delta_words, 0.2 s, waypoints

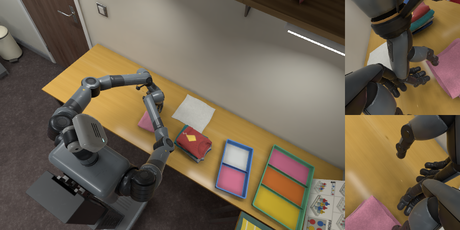R 12 1237 735, -11 90 -41, 25 43 87, 29, tips 17 24 123, 26 70 124, 6 69 125, -15 70 121. L -10 1195 828, -12 99 4, -95 -12 30, 44, tips 17 -17 123, 26 -79 125, 6 -77 124, -15 -77 121. Base. Camera 2115, 10 86 50, 99 -11 0

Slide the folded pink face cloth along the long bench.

R right 10 up 15 away 5 tipaway 4 ccw 2 tipright 1 open 2t500499500i500502500m500500500r500501500 L left 3 down 9 near 7 cw 1 tipleft 1 close 1t500500500i500501500m500500500r500500500 B500500500
